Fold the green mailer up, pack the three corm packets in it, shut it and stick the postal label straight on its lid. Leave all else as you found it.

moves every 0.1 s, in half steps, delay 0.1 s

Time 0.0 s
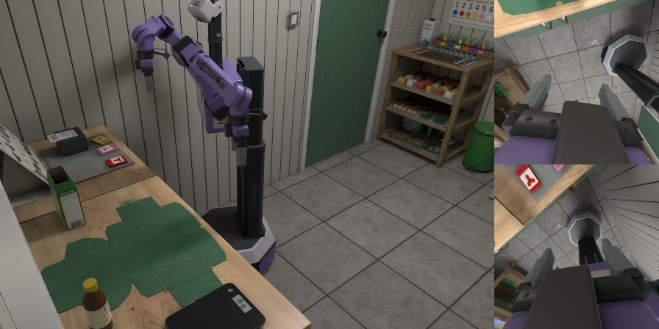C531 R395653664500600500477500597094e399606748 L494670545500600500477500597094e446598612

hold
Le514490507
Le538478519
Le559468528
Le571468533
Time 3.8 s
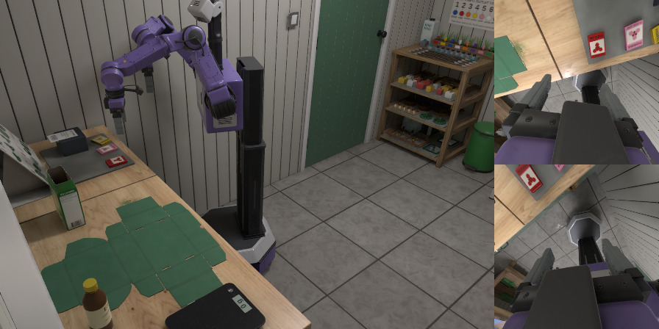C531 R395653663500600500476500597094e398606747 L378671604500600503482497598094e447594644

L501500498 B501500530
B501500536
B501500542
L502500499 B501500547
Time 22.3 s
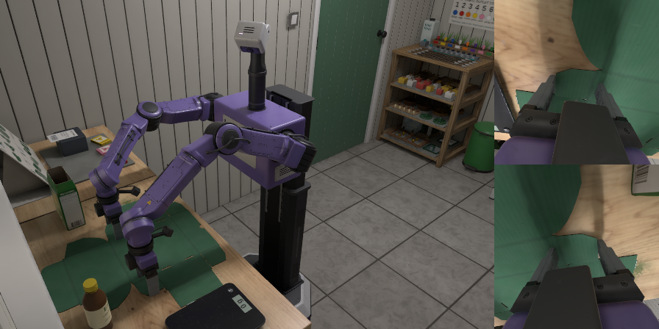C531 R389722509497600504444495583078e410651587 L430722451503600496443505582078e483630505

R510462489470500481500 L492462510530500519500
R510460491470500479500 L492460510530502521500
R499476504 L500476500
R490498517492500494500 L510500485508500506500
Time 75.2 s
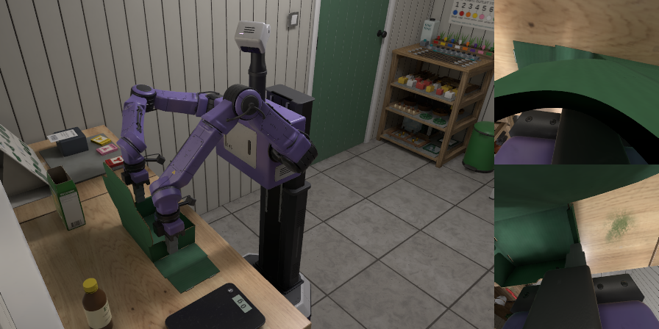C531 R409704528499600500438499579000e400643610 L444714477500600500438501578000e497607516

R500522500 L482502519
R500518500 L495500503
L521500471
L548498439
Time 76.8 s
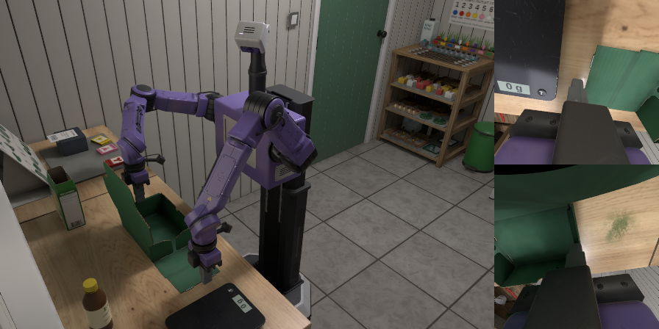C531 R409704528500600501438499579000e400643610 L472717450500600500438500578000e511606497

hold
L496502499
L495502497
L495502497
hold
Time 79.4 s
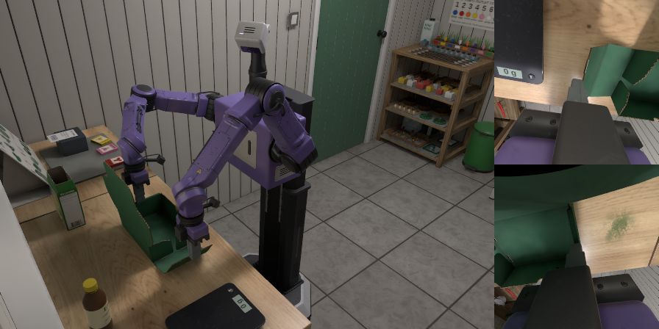C531 R409704528499600501438499579000e400643610 L463701460502600497438503578000e511599510

L539528444502500501500
L545560436513500509500
L538586448518500514500
L526596464519500516500
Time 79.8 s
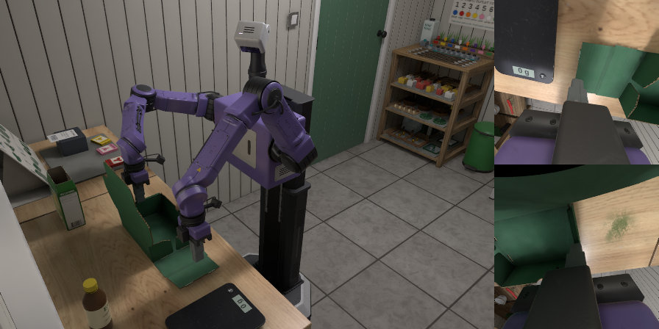C531 R409704528499600501438499579000e400643610 L468703454504600495438506578000e512600507

L510590485516500512500
L501574496
L496544501
L496520501
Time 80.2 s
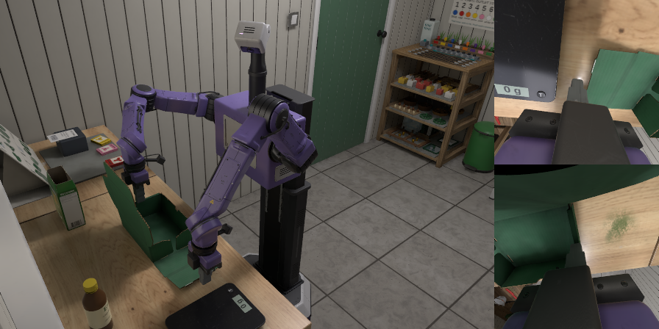C531 R409704528499600501438499579000e400643610 L472719450496600505438494578000e514607493

hold
hold
L498502499
L498504499
L493512506502500501500
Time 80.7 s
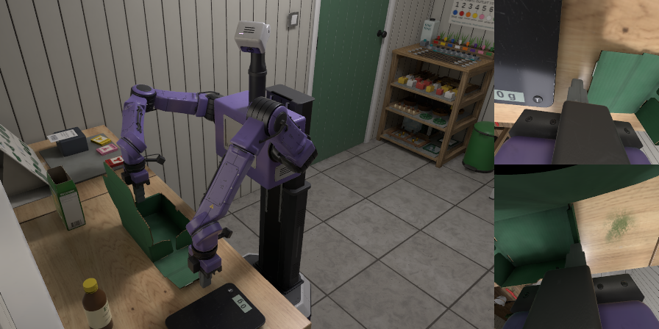C531 R409704528499600501438499579000e400643610 L471721450496600505438494578000e513608492

L489520513505500503500
L483520521508500506500
L480508524513500511500
L476484527529500521500
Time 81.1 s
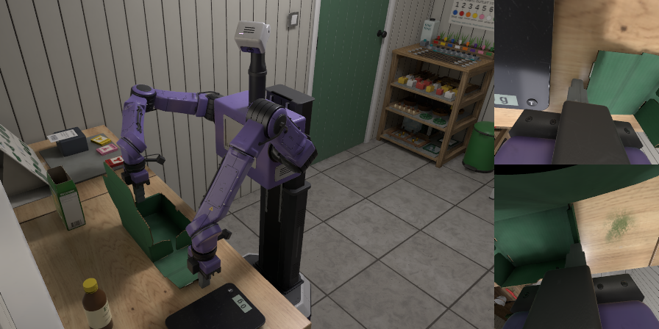C531 R409704528499600501438499579000e400643610 L470723452494600507438490578000e514609490

L476460527541500530514
L476440525549500537510
L471434533547500537520
L470434533542498532500
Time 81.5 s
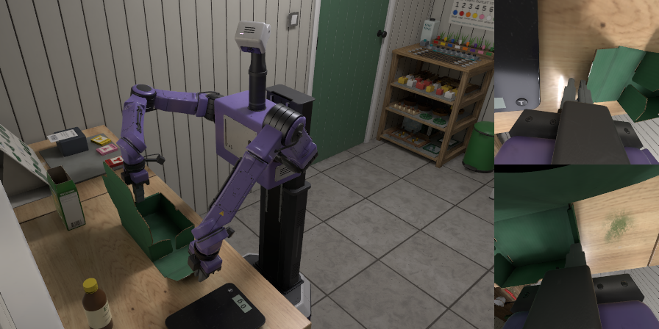C531 R409704528499600501438498579000e400643610 L467717456479594526441466574009e526610483

L468432535531500525531
L463434541516500512500
L461438546498500499540e489458542
L456448553487500489500
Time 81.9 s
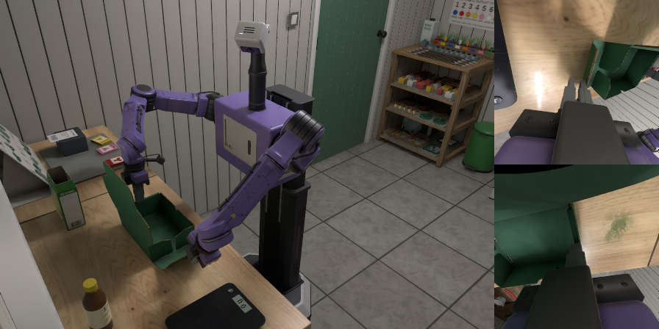C531 R409704528499600501438498579000e400643610 L462705462465583544448444565013e536612479

L453460556484500486507
L450472559484500486500
L448482562482500486500
L448492560479500485500
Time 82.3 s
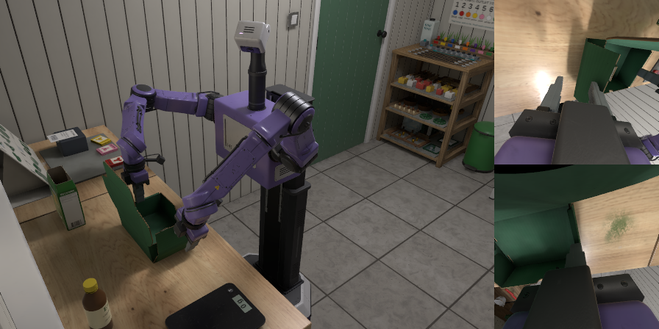C531 R409704528499600501438499579000e400643610 L454696472471589536444454569052e529603490

L451502557476500481500
L459516548476500480500
L467526540473502478500
L475534530473502478500
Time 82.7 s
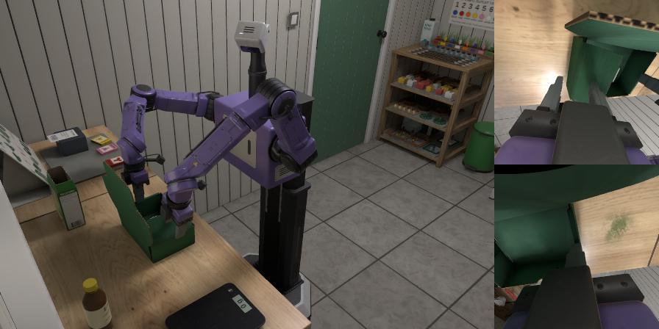C531 R409704528499600501438499579000e400643610 L445696483481595523440470574052e518599503

L479538522474502480500
L486538516474500480500
L490536509476500481500
L495524503484500486500
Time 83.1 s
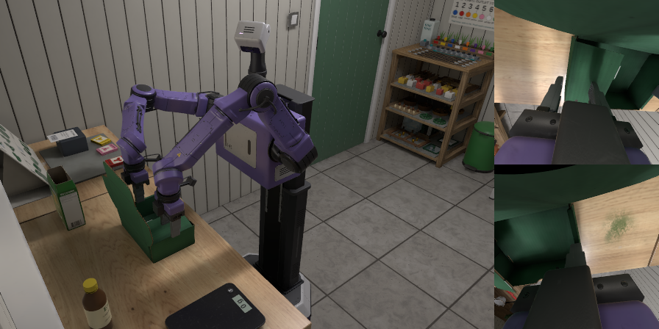C531 R409704528499600501438499579000e400643610 L442702488494600507438490578051e506600516

L496514499
hold
L499504496500500500500
hold
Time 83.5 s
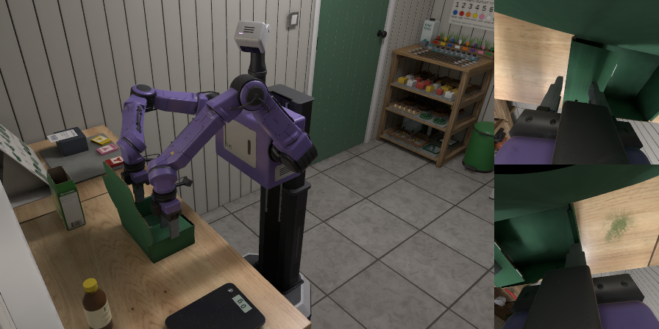C531 R409704528499600501438499579000e400643610 L441704488500600500437500578052e501602521

L497506497500500500503
L496520499500500500503e493508489
L494536500499500498489e487514483
L500542492495500495500e485516481
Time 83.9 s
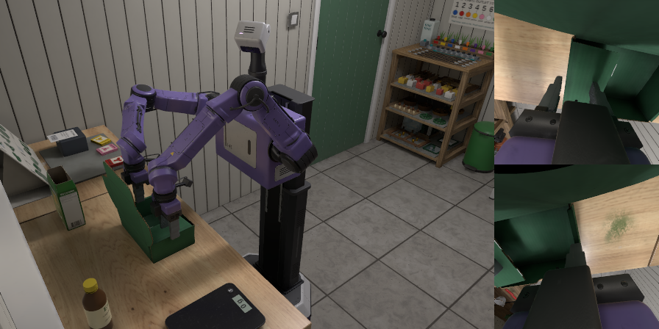C531 R409704528499600501438499579000e400643610 L441705488500600500437500578055e501602520

L508536483489500490493e485516490
L510528483489500490500e487512497
L508524485492500492503e488510501
L506530490495500495500e488510493
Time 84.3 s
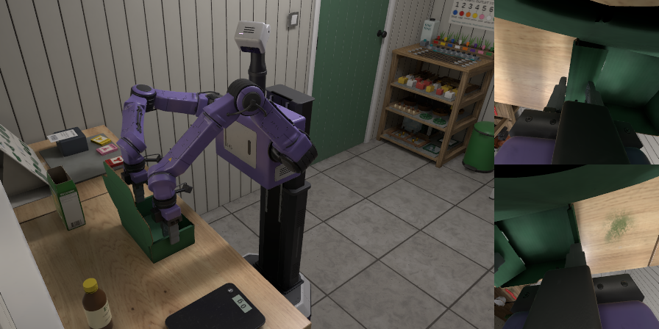C531 R409704528499600501438499579000e400643610 L442711487504600495438506578038e499605518

L504538491495500497495e488514485
L504546493498500499500e486518479
L504544493500500500492
L502534493505500505500
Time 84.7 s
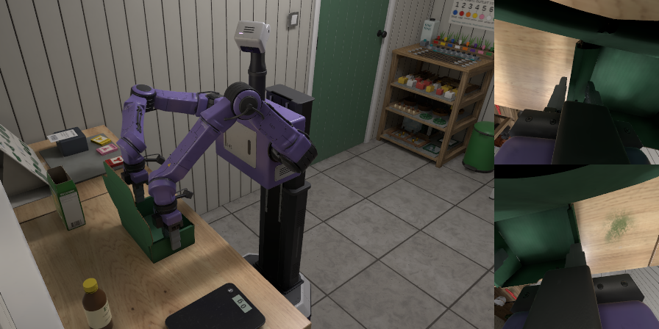C531 R409704528499600501438499579000e400643610 L443716486506600492438510578037e497607516

L504528493510500506490
L506524490510500506500
L506522490507500502490
L508518490502500499490
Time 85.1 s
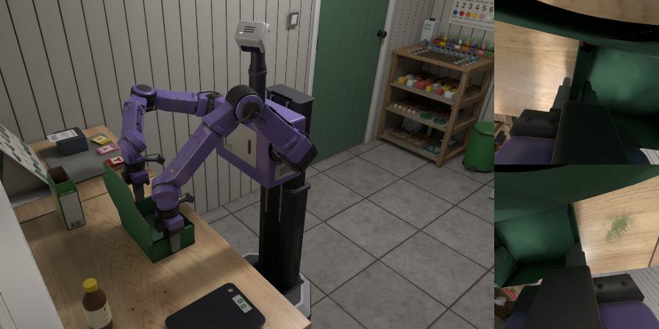C531 R409704528499600500438499579000e400643610 L443719486501600498437502578026e499607510

L506516490501500498490
L504516491499500496490
L502514493499500496491
L501514496497500497492
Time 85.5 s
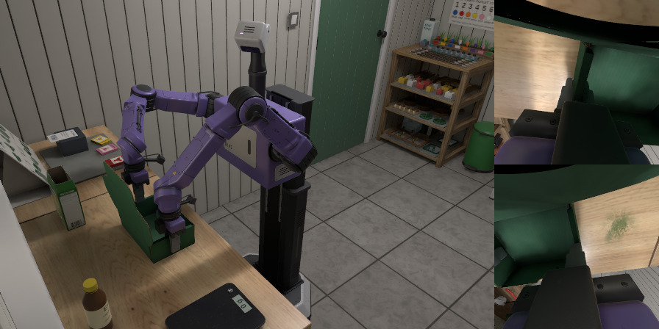C531 R409704528499600500438499579000e400643610 L443719485499600501438498578017e500607508

L501514496497500497492
L501514496497500497492
hold
hold
L501516496
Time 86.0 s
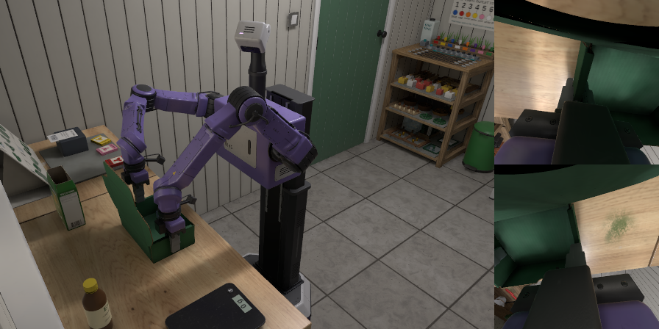C531 R409704528499600500438499579000e400643610 L443719485499600501438499578016e500607508

L501522496
L501528496
L501534496
L501540496
L501542496
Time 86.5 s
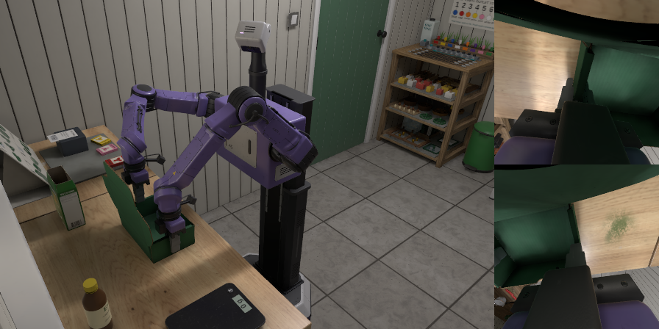C531 R409704528498600500438499579000e400643610 L443719485499600500438500578016e500607508

L499542498
L498536499501500498493
L498526499501500498493
L498520501502500499493
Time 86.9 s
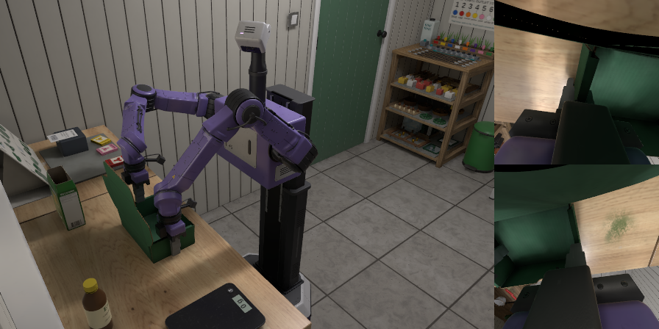C531 R409704528499600500438499579000e400643610 L443722485500600499438501578013e498609508

hold
L498514501
L498506501502500499515
L498502501501500498509
L498498501502500499522
L496496501
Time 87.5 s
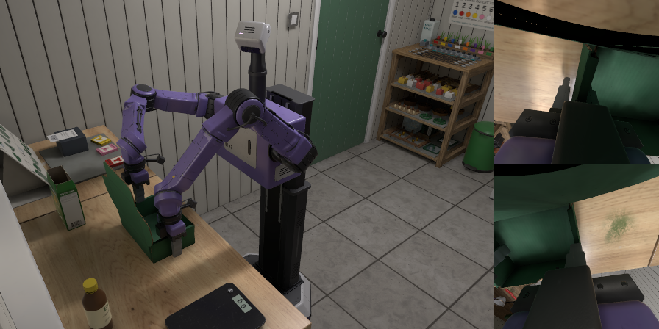C531 R409704528499600501438499579000e400643610 L443722485500600500438500578028e498609508

hold
L498498499
hold
hold
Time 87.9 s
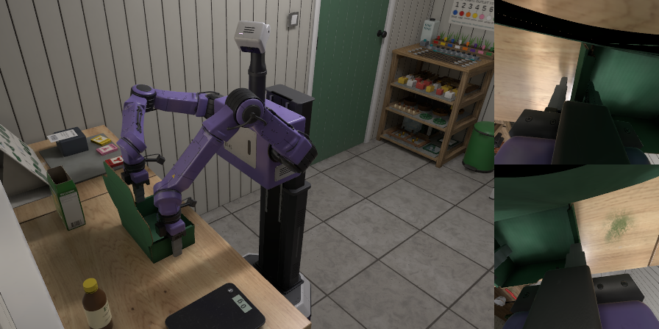C531 R409704528499600501438499579000e400643610 L443722485500600500438500578036e499608508

L498502499
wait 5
L501504498
hold
hold
hold
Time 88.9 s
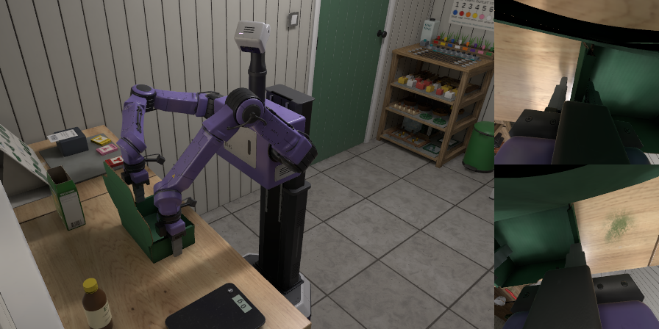C531 R409704528499600501438499579000e400643610 L443722485500600500438500578036e499608508

L501486496
L502466493499500498503
L502436493
L501416496500500500495
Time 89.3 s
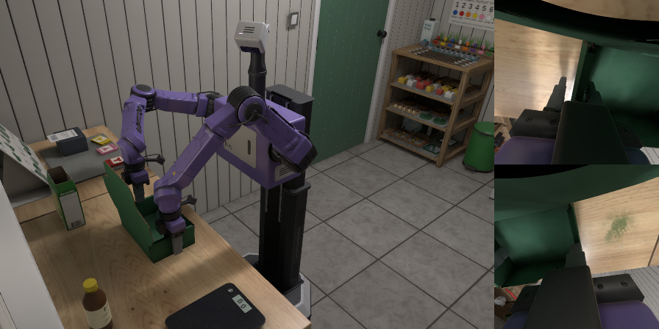C531 R409704528499600501438499579000e400643610 L444718485500600500438500578039e500607509

L498406499
L498414499
L498446499
L497480497501498498466
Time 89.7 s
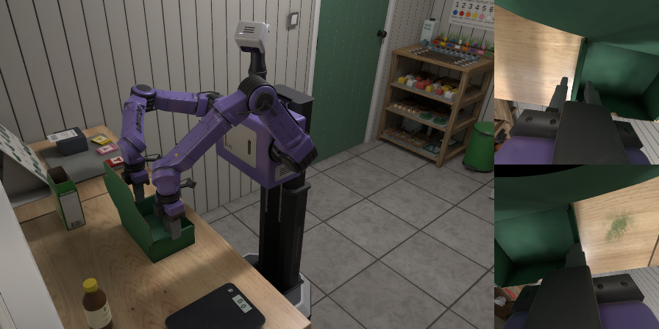C531 R409704528499600501438499579000e400643610 L444702485499600499438500578034e507601512

L499506496
L499516496
L499522498
L499526498
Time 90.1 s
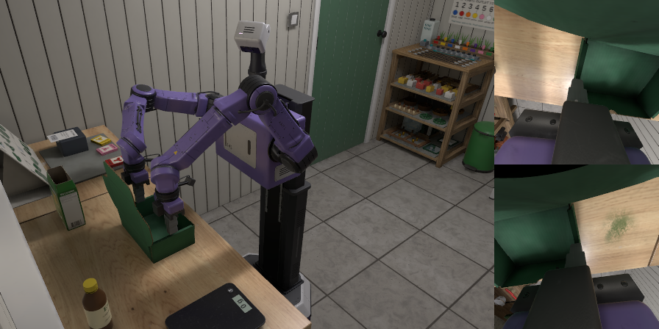C531 R409704528499600501438499579000e400643610 L444702485500600500437500578000e508600512

L498526499
L498524499
L498526499
L499532498
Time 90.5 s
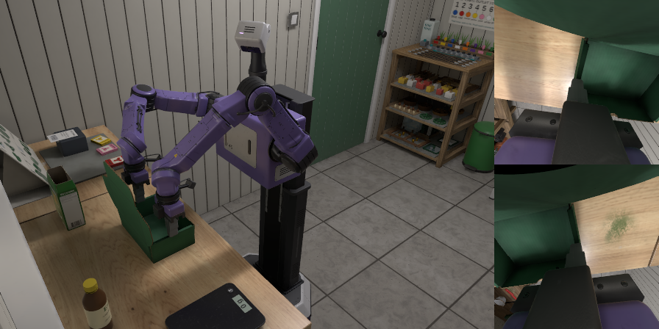C531 R409704528499600500438499579000e400643610 L444704485500600500437500578000e506601512

L499534498
hold
hold
R502474506 L499528498
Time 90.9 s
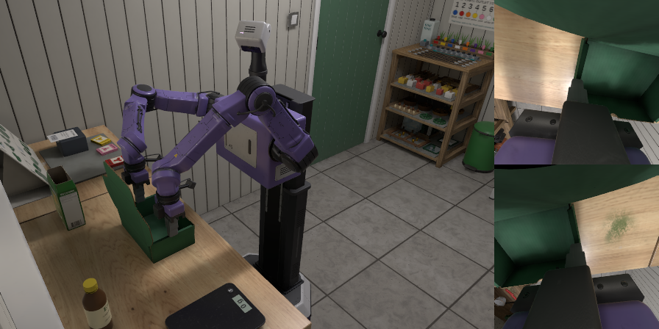C531 R409704528499600500438499579000e400643610 L444704485500600499437500578000e506601512

R497436521e502468531 L499522498
R480412563e496462571
R463422607500500500514e491474614
R443452644500500500508e492492647
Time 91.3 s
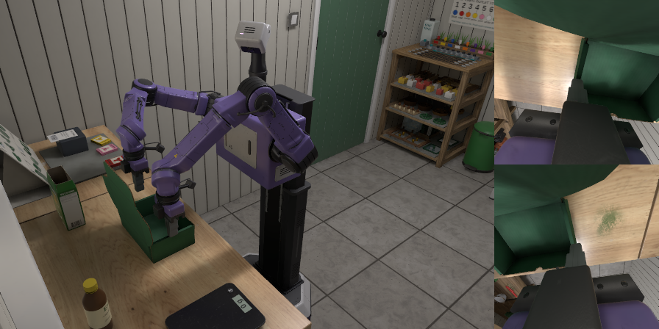C531 R408694535499600500438499579000e400639615 L444704485500600500437500578000e506601512

R431478659501502498512e499512660 L498522499
R419496661e511528657
R411500656504504499527e523534647
R407502653504504499500e532542634
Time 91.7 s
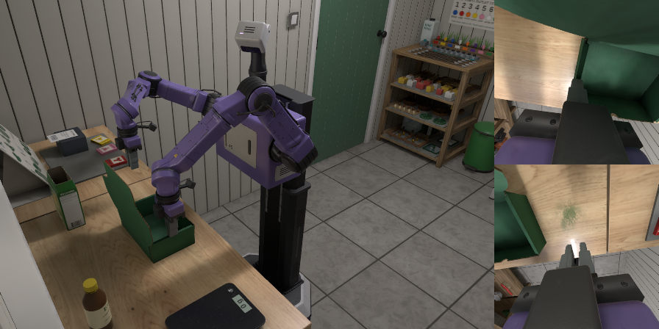C531 R396689563499600499439500579018e399640643 L444704485500600500437500578000e506601512

R404502652504504499525e538546618
R402502653502504499500
R402502651502504499518
R402506651502506499500
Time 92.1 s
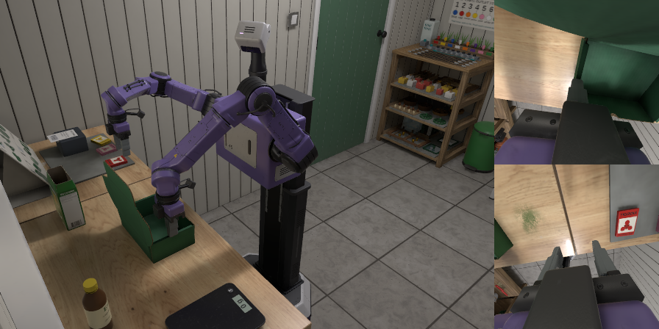C531 R377689593500600499441500581077e407650669 L444704485500600500437500578000e506601512

R405516648504504499503
R421544623504504501500
R441572590
R466584551502502501500
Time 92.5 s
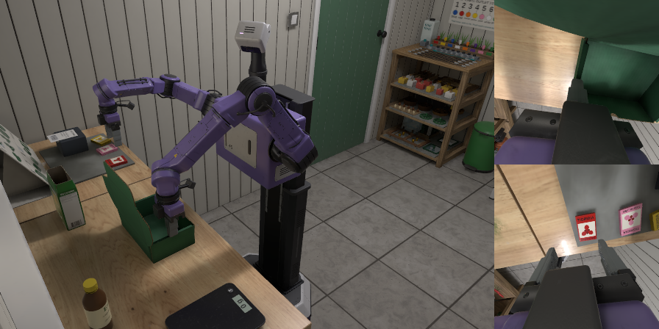C531 R364693614500600500443500582080e413655678 L444704485500600499437501578000e506601512

R481576524
R491550506
hold
hold
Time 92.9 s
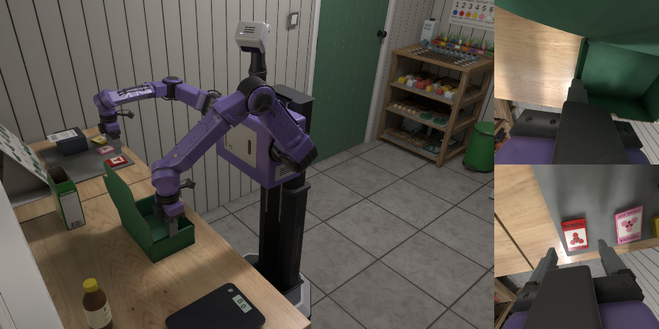C531 R361705619499600500443499582080e416658681 L444704485500600500437501578000e506601512

hold
R497502495
hold
R496504493
R494504491
hold
R494504493
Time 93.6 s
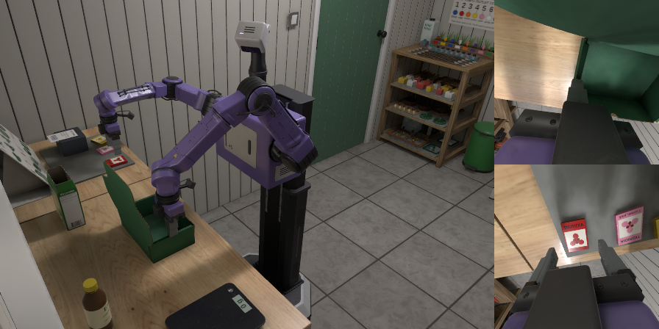C531 R361705619499600501443499582080e416658681 L444704485500600500437500578000e506601512

hold
hold
hold
R497524495
R497546495
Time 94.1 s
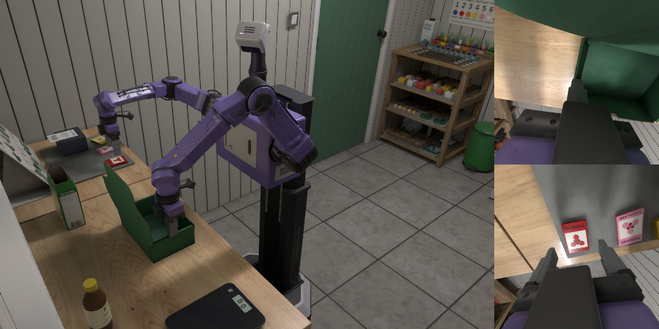C531 R360705619499600501443499582080e415658681 L444704485500600500437500578000e506601512

R497566495
R495568495
R495558495
R495542497
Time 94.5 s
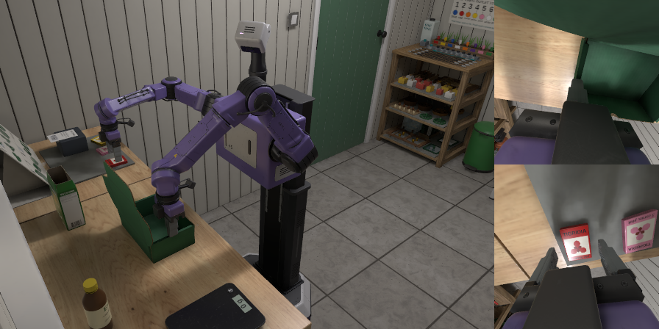C531 R360715618499600501443499582080e415659681 L444704485500600500437500578000e506601512

R497524497
hold
hold
hold
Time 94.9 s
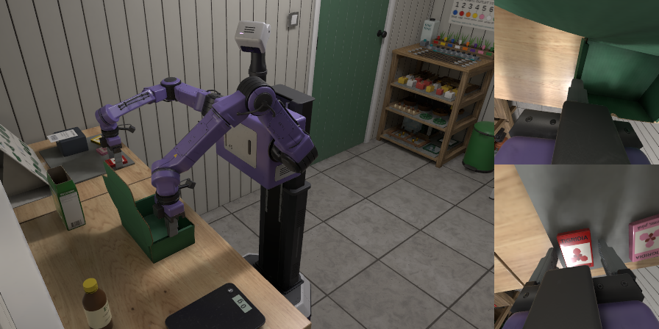C531 R360720618499600501443499582080e415660680 L444704485500600500437500578000e506601512

R497502497500500500467
hold
hold
hold
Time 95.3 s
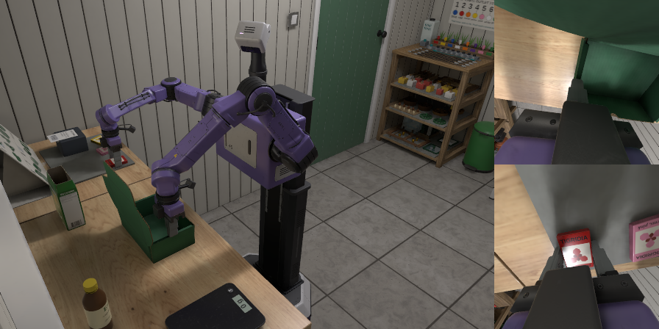C531 R360720618499600500443499582055e415660681 L444704485500600500437500578000e506601512

R497498497
R497488497
R497470495
R497440495
R497418497
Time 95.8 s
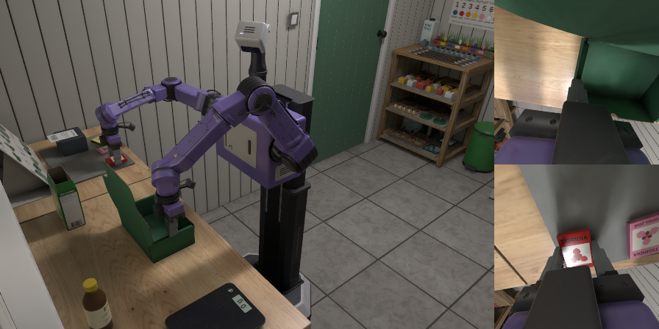C531 R360716618499600500443499582055e415660681 L444704485500600500437500578000e506601512

R497432497
hold
hold
hold
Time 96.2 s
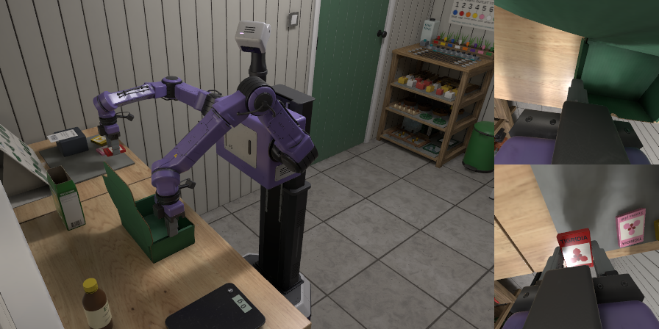C531 R360706618499600500443499582055e415658681 L444704485500600500437500578000e506601512

hold
R497472495
R499440488
R514408461
R537404428501500498500
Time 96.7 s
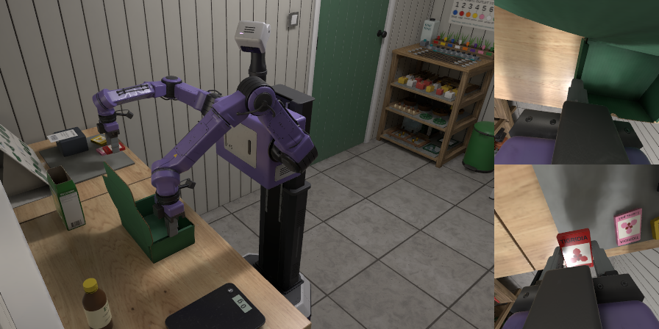C531 R360702618499600500443499582055e415657680 L444704485500600499437501578000e506601512

R560430391e465464455
R574468368501498498500e460464442
R585498353e457468433
R586506349499496498500e456464421
